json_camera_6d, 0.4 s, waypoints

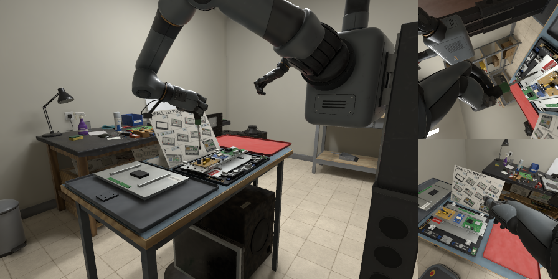R 298 -240 1157, -15 97 -19, -79 0 62, 0, tips 67 95 79, 27 81 105, 6 85 111, -16 79 106. L -50 -107 851, 28 18 94, -94 -12 31, 22, tips 17 -26 123, 25 -64 124, 6 -66 124, -14 -61 121. Base. Camera 370, -1 -98 -22
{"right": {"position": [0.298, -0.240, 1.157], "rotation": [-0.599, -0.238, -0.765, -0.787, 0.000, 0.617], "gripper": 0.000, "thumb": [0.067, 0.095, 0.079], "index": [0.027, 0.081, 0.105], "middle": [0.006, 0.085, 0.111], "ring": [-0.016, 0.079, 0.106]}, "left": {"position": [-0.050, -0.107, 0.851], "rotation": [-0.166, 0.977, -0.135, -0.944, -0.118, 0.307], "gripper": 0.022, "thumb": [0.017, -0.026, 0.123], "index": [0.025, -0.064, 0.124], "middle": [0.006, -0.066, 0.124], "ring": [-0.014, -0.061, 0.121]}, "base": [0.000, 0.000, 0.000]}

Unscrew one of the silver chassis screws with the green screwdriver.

{"right": {"position": [0.245, -0.201, 1.104], "rotation": [-0.701, -0.669, -0.248, -0.605, 0.372, 0.704], "gripper": 0.000, "thumb": [0.067, 0.095, 0.079], "index": [0.027, 0.081, 0.105], "middle": [0.006, 0.085, 0.111], "ring": [-0.016, 0.079, 0.106]}, "left": {"position": [-0.050, -0.107, 0.851], "rotation": [-0.166, 0.977, -0.135, -0.944, -0.118, 0.308], "gripper": 0.007, "thumb": [0.017, -0.031, 0.122], "index": [0.026, -0.063, 0.124], "middle": [0.006, -0.062, 0.123], "ring": [-0.014, -0.059, 0.120]}, "base": [0.000, 0.000, 0.000]}
